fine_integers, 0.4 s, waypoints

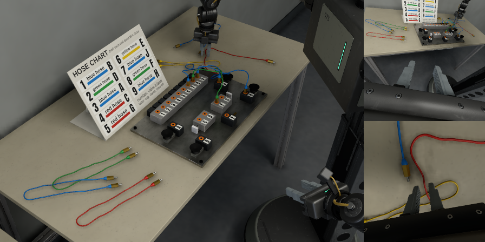R 374 -648 34, 0 0 -100, -93 38 0, 19. L 385 436 329, 30 -81 -50, -94 -34 0, 40. Base. Camera 825 1119 1232, -14 -73 -67, -98 18 1
37393,-64807,3403,17497,-26066,-32,1940,38540,43568,32908,18936,-13308,10960,4048,0,0,0

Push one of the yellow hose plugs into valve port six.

37246,-64876,2418,17499,-26072,-22,1940,38534,43568,32906,18934,-13307,10961,4048,1,-3,-4
